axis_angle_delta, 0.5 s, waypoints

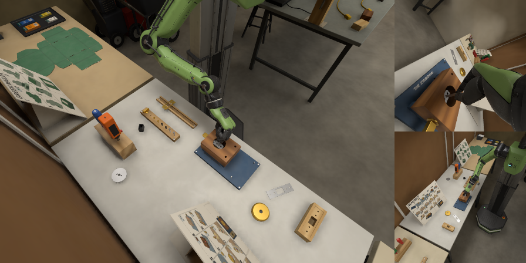R 382 -353 109, 20 -41 -89, 96 25 10, 0, tips 16 40 124, 17 52 125, 6 44 66, -10 42 59. Base. Camera 651 -679 806, -43 33 -84, 60 80 1

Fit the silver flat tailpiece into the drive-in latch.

position: 0.0 0.0 -0.5; rotation: -0.54 -0.66 -0.52 0.2; gripper: 0.0; thumb: 0.1 0.5 -0.2; index: 0.1 -0.5 -0.2; middle: 0.0 0.0 0.1; ring: 0.0 -0.1 0.1
base: 0.0 0.0 0.0
